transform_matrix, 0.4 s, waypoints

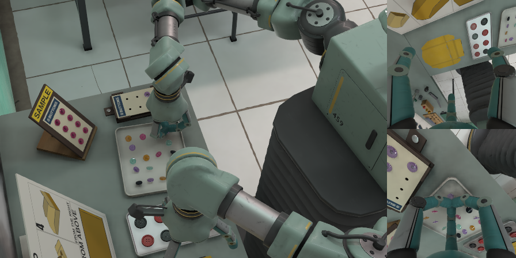R 380 -297 25, 0 0 -100, 3 100 0, 0, tips 0 -7 133, 7 4 134, -7 4 134. L 524 59 241, 0 0 -100, 0 -100 0, 142, tips 0 82 147, 71 -41 147, -71 -41 147. Base. Camera 781 456 1331, -29 -46 -84, -88 48 4
right matrix: -1.000 0.030 -0.003 0.380 0.030 1.000 0.003 -0.297 0.003 0.003 -1.000 0.025; gripper: 0.000; thumb: 0.000 -0.007 0.133; index: 0.007 0.004 0.134; middle: -0.007 0.004 0.134
left matrix: 1.000 0.000 -0.002 0.524 0.000 -1.000 0.002 0.059 -0.002 -0.002 -1.000 0.241; gripper: 0.142; thumb: 0.000 0.082 0.147; index: 0.071 -0.041 0.147; middle: -0.071 -0.041 0.147
base: 0.000 0.000 0.000

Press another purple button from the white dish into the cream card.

right matrix: -1.000 0.030 -0.002 0.379 0.030 1.000 0.003 -0.296 0.002 0.003 -1.000 0.010; thumb: 0.000 -0.002 0.130; index: 0.000 0.000 0.129; middle: 0.000 0.000 0.129
left matrix: 1.000 0.000 -0.001 0.524 0.000 -1.000 0.002 0.060 -0.001 -0.002 -1.000 0.241
